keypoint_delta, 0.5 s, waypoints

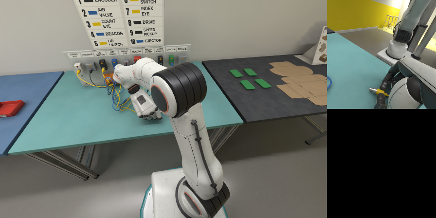R -33 560 447, 33 93 17, 45 0 -89, 0, tips 25 51 154, 26 80 156, 9 64 89, -15 60 80, -31 59 73. Base. Head -8 49. Camera 1407, 0 75 66, 100 0 0

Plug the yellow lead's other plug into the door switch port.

R543402530453500533478500544t501509496i502491495m500500500r500500499l501500500 B500500500 E501500
